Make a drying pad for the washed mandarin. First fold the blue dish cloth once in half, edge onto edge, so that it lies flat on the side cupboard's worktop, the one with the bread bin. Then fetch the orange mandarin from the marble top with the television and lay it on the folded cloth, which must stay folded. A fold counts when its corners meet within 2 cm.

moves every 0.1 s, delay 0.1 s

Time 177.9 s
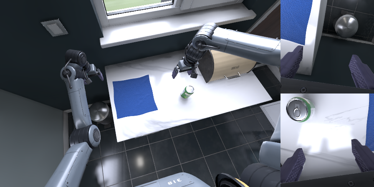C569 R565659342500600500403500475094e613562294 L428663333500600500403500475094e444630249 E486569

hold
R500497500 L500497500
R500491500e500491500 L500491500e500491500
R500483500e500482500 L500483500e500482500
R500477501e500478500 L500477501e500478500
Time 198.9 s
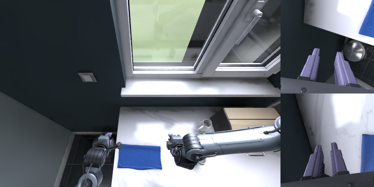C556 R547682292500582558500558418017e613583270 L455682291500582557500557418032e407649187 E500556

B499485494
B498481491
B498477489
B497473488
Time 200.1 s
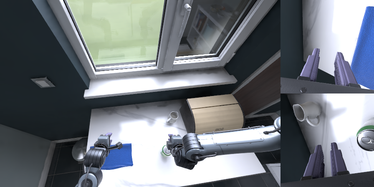C556 R547682292500582558500558418017e609583271 L455682291500582557500557418032e404649186 E500556

B493440474
B493438472
B492436471
B492434470
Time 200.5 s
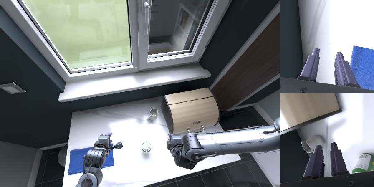C556 R547682292500582558500558418017e608583271 L455682291500582557500557418032e403649186 E500556

B492432470
B492430469
B492429468
B491428468
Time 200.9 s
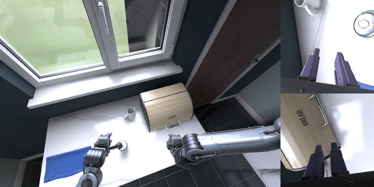C556 R547682292500582558500558418017e608583271 L455682291500582557500557418032e403649186 E500556

B491427468
B491427468
B491427467
B491427467
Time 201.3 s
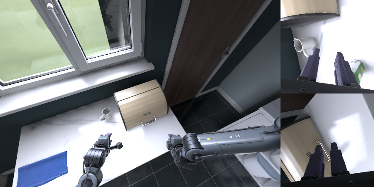C556 R547682292500582558500558418017e608583271 L455682291500582557500557418032e403649186 E500556

B491428468
B492429468
B492430468
B492431469
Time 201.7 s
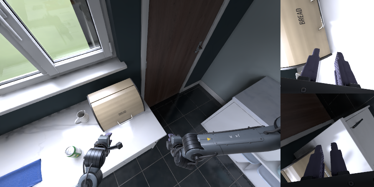C556 R547682292500582558500558418017e608583271 L455682291500582557500557418032e403649186 E500556

B492432470
B492434471
B492436472
B493439473
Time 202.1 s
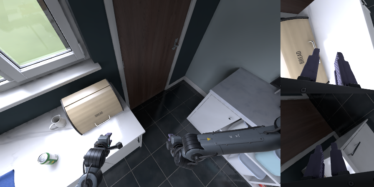C556 R547682292500582558500558418017e613583270 L455682291500582557500557418032e407649187 E500556

B494442474
B494445475
B494448476
B494450478
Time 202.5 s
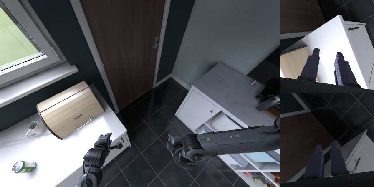C556 R547682292500582558501558418017e609583271 L455682291500582557500557418032e404649186 E500556

B495454480
B495458481
B496462483
B497465485
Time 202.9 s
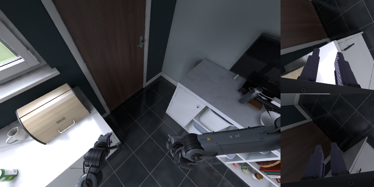C556 R547682292500582558500558418017e610583271 L455682291500582557500557418032e405649187 E500556

B497470486
B497474488
B498478490
B498483493
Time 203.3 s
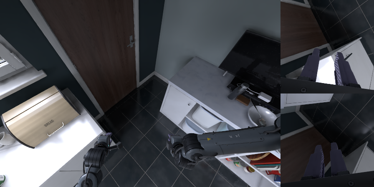C556 R547682292500582558500558418017e611583270 L455682291500582557500557418032e406649187 E500556

B499488495
B499492496
hold
B501498499
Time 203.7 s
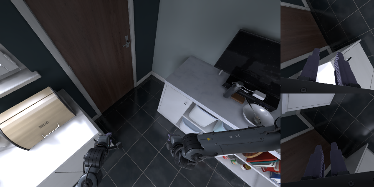C556 R547682292500582558501558418017e613583270 L455682291500582557500557418032e407649187 E500556

B504496498
B507492495
B510488493
B513485491
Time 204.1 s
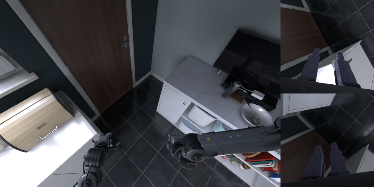C556 R547682292500582558500558418017e612583269 L455682291500582557500557418032e406649186 E500556

B516481489
B518478487
B521475486
B523472484
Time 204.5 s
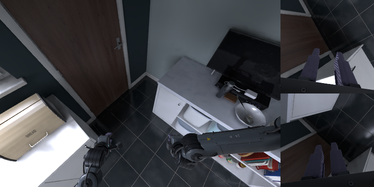C556 R547682292500582558500558418017e611583269 L455682291500582557500557418032e406649185 E500556

B526469482
B528466480
B531463478
B533460477
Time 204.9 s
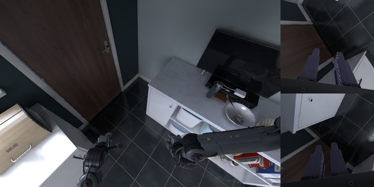C556 R547682292500582558500558418017e610583269 L455682291500582557500557418032e405649184 E500556

B535457476
B536456474
B538454473
B540451472
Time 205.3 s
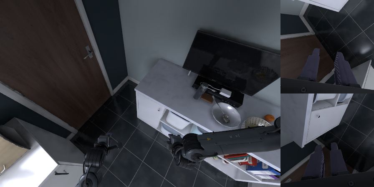C556 R547682292500582558500558418017e610583269 L455682291500582557500557418032e404649184 E500556

B541449471
B542448470
B544447469
B545445468
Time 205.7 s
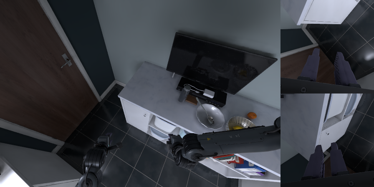C556 R547682292500582558500558418017e613583270 L455682291500582557500557418032e407649187 E500556

B545444468
B545444468
B546443467
B546443467
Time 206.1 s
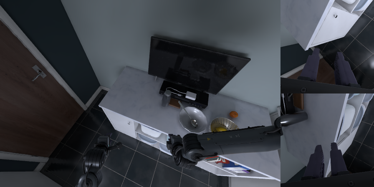C556 R547682292500582558500558418017e609583268 L455682291500582557500557418032e404649183 E500556

B546443467
B546444467
B546444468
B545444468
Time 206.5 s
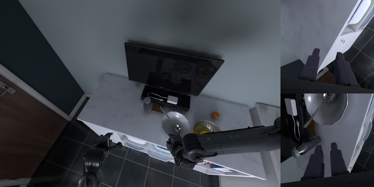C556 R547682292500582558500558418017e609583268 L455682291500582557500557418032e404649183 E500556

B544445468
B544447469
B543448470
B541450471
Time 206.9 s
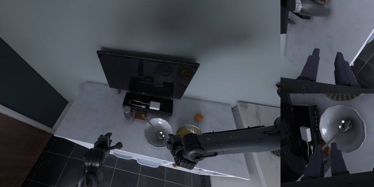C556 R547682292500582558500558418017e609583268 L455682291500582557500557418032e404649183 E500556

B540451472
B538453473
B537455474
B535458475
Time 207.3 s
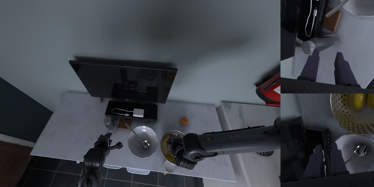C556 R547682292500582558500558418017e610583269 L455682291500582557500557418032e404649184 E500556

B533460477
B531463479
B528466480
B526469481
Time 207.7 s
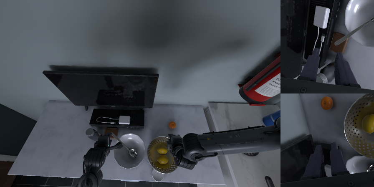C556 R547682292500582558501558418017e610583269 L455682291500582557500557418032e405649185 E500556

B523472483
B521475486
B518478488
B516482489
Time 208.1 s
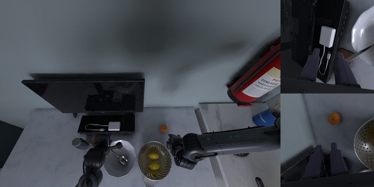C556 R547682292500582558501558418017e611583269 L455682291500582557500557418032e406649186 E500556

B513485491
B510488493
B507492495
B504496497
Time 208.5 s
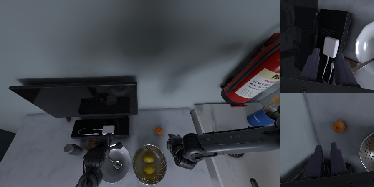C556 R547682292500582558501558418017e613583270 L455682291500582557500557418032e407649187 E500556

hold
hold
R498511508496500500508e503509496
R497523517491500500520e500514497
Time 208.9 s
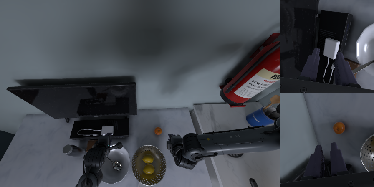C556 R547683292500582557501557418017e613583270 L455682291500582557500557418032e407649187 E500556

R497531522488500500500e491509505
R495535524486500500532
R495536525485500501500
R495536525485500501537
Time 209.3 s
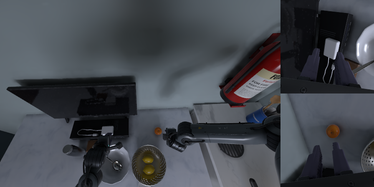C556 R545697302500592540500540408031e609588271 L455682291500582557500557418032e407649187 E500556

R496537524485500500500
R495538522485500500521
R496540518486500500500e463521510
R498541515486500500508e459523508
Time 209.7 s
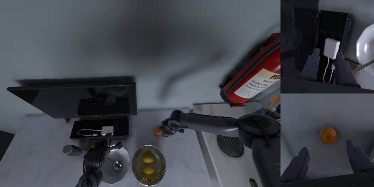C556 R543717313500599515500515401074e593598277 L455682291500582557500557418032e407649187 E500556

R498537512487500500500
R498530509490501500500
R500517505495501500500
R501505502499500500500
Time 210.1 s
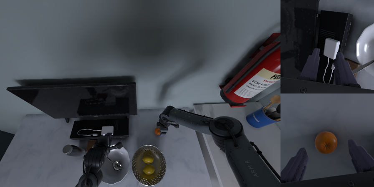C556 R542729317500600500500500400082e579607278 L455682291500582557500557418032e407649187 E500556

hold
hold
R495513502
R491527503
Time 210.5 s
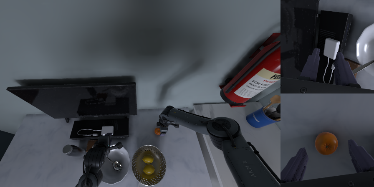C556 R542730317500600500500500400082e577608277 L455682291500582557500557418032e407649187 E500556

R491534501
R496533501500500500489
R499525501
R499516500501500500474
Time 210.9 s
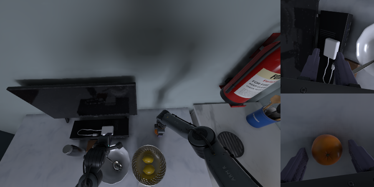C556 R539745318500600499500499400082e563619272 L455682291500582557500557418032e407649187 E500556

R501509501
R501505501
hold
hold
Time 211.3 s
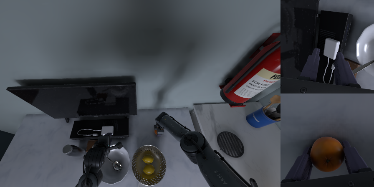C556 R539748318500600500500500400060e556624268 L455682291500582557500557418032e407649187 E500556

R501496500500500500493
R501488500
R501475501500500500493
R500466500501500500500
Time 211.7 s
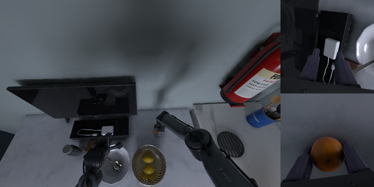C556 R539744318500600500500500400058e560621271 L455682291500582557500557418032e407649187 E500556

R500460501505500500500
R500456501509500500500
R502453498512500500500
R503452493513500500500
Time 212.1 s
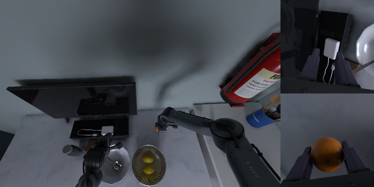C556 R540726318500599511500511401058e580608277 L455682291500582557500557418032e407649187 E500556

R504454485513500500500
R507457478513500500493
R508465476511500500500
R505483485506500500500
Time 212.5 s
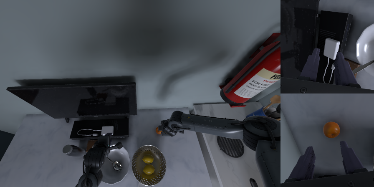C556 R543704310500595533500533405052e604595273 L455682291500582557500557418032e407649187 E500556

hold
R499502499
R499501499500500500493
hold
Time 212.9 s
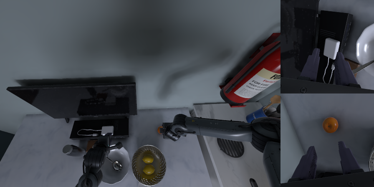C556 R543703309500594534500534406039e605595272 L455682291500582557500557418032e407649187 E500556

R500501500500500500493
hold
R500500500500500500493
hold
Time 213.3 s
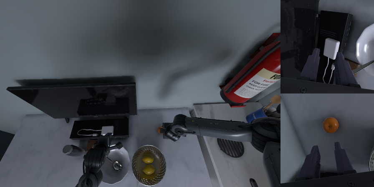C556 R543703309500594534499534406024e605595272 L455682291500582557500557418032e407649187 E500556

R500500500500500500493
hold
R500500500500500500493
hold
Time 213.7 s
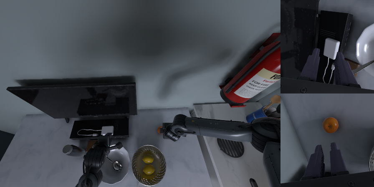C556 R543703309500594534499534406011e605595272 L455682291500582557500557418032e407649187 E500556

R500500500500500500497
hold
R501502502499500500514
R504509509495500500500
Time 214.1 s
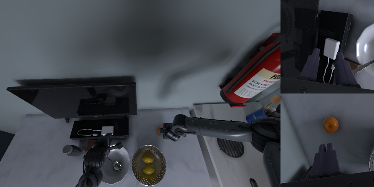C556 R543703309500594534499534406003e605595272 L455682291500582557500557418032e407649187 E500556

R508518517491500500538
R510526521489500500500
R510532519488500500540
R507536513487500500537
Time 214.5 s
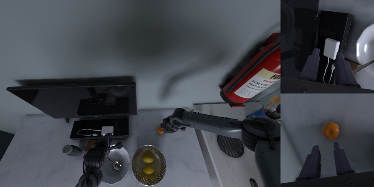C556 R547714317500598518500518402043e597600274 L455682291500582557500557418032e407649187 E500556

R505538508487500500539
R503534504489500500500
R502526502492500500500
R502514501496500500500
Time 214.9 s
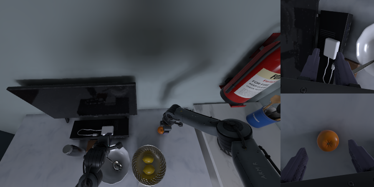C556 R548728319500600502500502400082e585607276 L455682291500582557500557418032e407649187 E500556

hold
hold
R500499501
hold
hold
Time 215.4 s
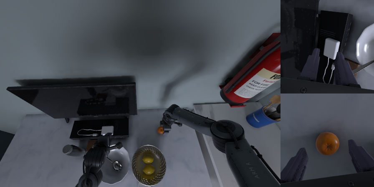C556 R549730320500600500500500400082e581610276 L455682291500582557500557418032e407649187 E500556

R497509500
R493522501
R492530500
R496531500500500500488
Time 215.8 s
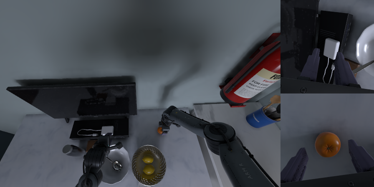C556 R547736320500600500500500400082e576614275 L455682291500582557500557418032e407649187 E500556

R500526500
R500518500500500500474
R500510501
R499505501
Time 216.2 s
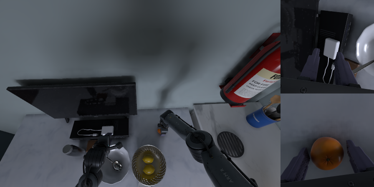C556 R546747320500600499500499400062e559624269 L455682291500582557500557418032e407649187 E500556

R500503501
R500502500501500500500
R500501500501500500495
hold
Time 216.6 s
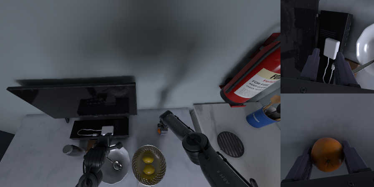C556 R546747320500600500500500400059e558625268 L455682291500582557500557418032e407649187 E500556

R499501499500500500504
R499497499
R500490499
R501479501e533478515
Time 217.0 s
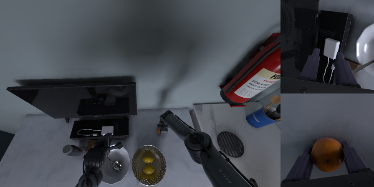C556 R546746320500600500500500400058e560624269 L455682291500582557500557418032e407649187 E500556

R501468501
R500461500503500500500e547473510
R500456501508500500500e554475503
R501453499512500500500e553473499
